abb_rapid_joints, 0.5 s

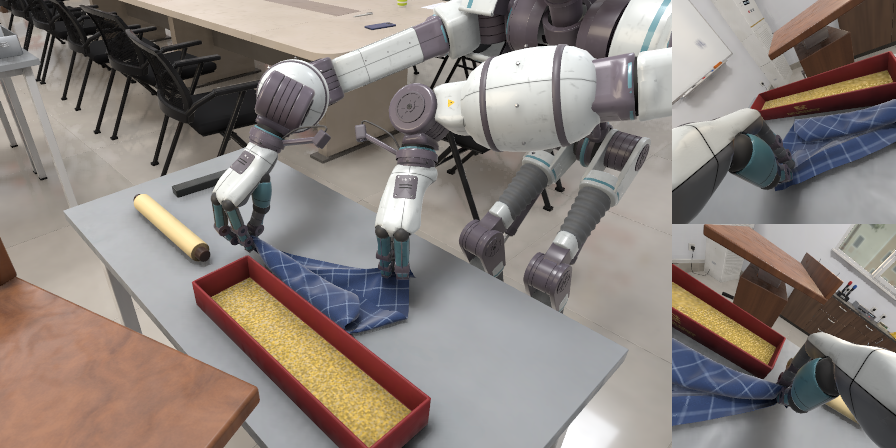R joints 104 31 -60 88 42 -81 47, 925 -110 833, 0 0 -100, 100 0 0, 0, tips 19 51 153, 31 63 155, 5 62 155. L joints -39 146 68 107 62 -86 112, 791 121 832, -1 1 -100, -81 -59 0, 0, tips 21 -49 154, 33 -62 155, 6 -59 154. Torso joints 279. Base. Camera 1303 581 1363, -54 -64 -55, -76 65 -2
T_ROB_R: MoveAbsJ [104.2,30.8,-60.1,87.5,42.2,-80.9,46.7], vmax, fine, tool0;
T_ROB_R: g_MoveTo 0.0;
T_ROB_R: Set_thumb [19.4,51.2,153.2];
T_ROB_R: Set_index [30.5,63.4,154.9];
T_ROB_R: Set_middle [4.9,61.7,154.9];
T_ROB_L: MoveAbsJ [-39.1,145.8,67.6,107.2,62.4,-86.0,112.1], vmax, fine, tool0;
T_ROB_L: g_MoveTo 0.0;
T_ROB_L: Set_thumb [21.0,-48.6,154.1];
T_ROB_L: Set_index [32.6,-61.8,154.7];
T_ROB_L: Set_middle [5.6,-59.5,153.9];
Set_torso [278.6];
Set_base [0.0,0.0,0.0];

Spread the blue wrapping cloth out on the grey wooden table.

T_ROB_R: MoveAbsJ [106.0,32.5,-58.9,91.0,43.7,-85.3,48.7], vmax, fine, tool0;
T_ROB_R: Set_thumb [24.4,80.4,140.6];
T_ROB_R: Set_index [28.5,43.9,146.6];
T_ROB_R: Set_middle [6.6,50.9,149.1];
T_ROB_L: MoveAbsJ [-36.3,144.3,68.7,107.9,63.6,-83.7,105.4], vmax, fine, tool0;
T_ROB_L: Set_thumb [25.2,-80.8,140.6];
T_ROB_L: Set_index [28.0,-42.1,145.4];
T_ROB_L: Set_middle [6.9,-52.2,149.8];
Set_torso [279.9];
Set_base [0.1,0.2,0.0];
